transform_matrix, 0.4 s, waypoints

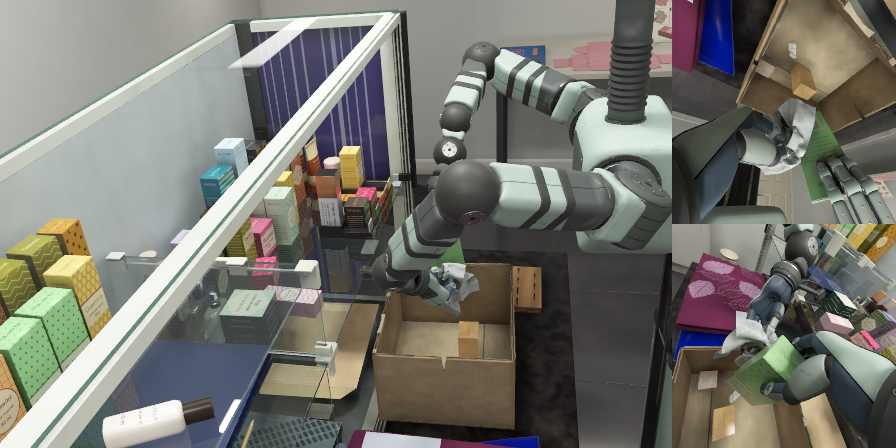R 386 -3 364, -26 17 -95, 67 74 -5, 38, tips 14 14 105, 18 65 106, 3 65 106, -11 65 102. L 390 64 341, -23 -97 -7, 41 -17 89, 0, tips 8 -39 103, 18 -39 105, 3 -45 108, -10 -38 102. Base. Camera 269 1230 1093, 24 -85 -46, -97 -21 -11
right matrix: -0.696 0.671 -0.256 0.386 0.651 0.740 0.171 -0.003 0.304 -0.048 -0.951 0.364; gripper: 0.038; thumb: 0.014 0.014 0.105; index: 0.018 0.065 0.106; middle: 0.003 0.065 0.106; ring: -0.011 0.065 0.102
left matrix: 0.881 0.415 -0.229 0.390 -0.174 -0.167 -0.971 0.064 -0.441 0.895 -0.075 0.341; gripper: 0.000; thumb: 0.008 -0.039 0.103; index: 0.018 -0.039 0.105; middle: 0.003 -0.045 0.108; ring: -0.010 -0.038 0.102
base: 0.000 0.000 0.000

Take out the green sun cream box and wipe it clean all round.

right matrix: -0.931 0.360 -0.055 0.369 0.353 0.929 0.109 0.004 0.090 0.082 -0.993 0.372; gripper: 0.023; thumb: 0.015 0.046 0.094; index: 0.017 0.046 0.101; middle: 0.004 0.054 0.102; ring: -0.011 0.061 0.101
left matrix: 0.879 0.284 -0.383 0.378 -0.347 -0.168 -0.923 0.059 -0.327 0.944 -0.049 0.346; thumb: 0.016 -0.064 0.089; index: 0.015 -0.024 0.096; middle: 0.004 -0.029 0.099
